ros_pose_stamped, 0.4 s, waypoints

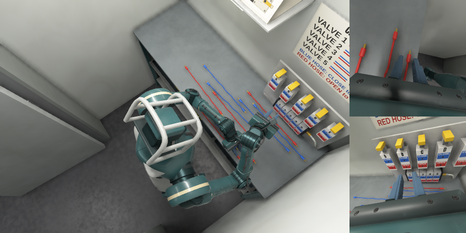R 524 -42 356, 81 40 -44, 44 -90 0, 22. L 370 -98 58, 14 -56 -82, -97 -25 0, 23. Base. Camera 104 -274 1393, 1 36 -93, 93 -34 -12
right_pose: {position: {x: 0.5242, y: -0.0418, z: 0.3559}, orientation: {x: -0.826, y: -0.190, z: -0.516, w: 0.121}}
right_gripper: {position: 0.0216}
left_pose: {position: {x: 0.3702, y: -0.0985, z: 0.0582}, orientation: {x: 0.754, y: -0.583, z: 0.240, w: 0.186}}
left_gripper: {position: 0.0225}
base: {forward: 0.0000, left: 0.0000, turn_left: 0.000}

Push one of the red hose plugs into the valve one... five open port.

right_pose: {position: {x: 0.5241, y: -0.0416, z: 0.3559}, orientation: {x: -0.826, y: -0.191, z: -0.516, w: 0.121}}
left_pose: {position: {x: 0.3684, y: -0.1127, z: 0.0493}, orientation: {x: 0.753, y: -0.584, z: 0.240, w: 0.186}}
base: {forward: 0.0000, left: 0.0001, turn_left: 0.000}
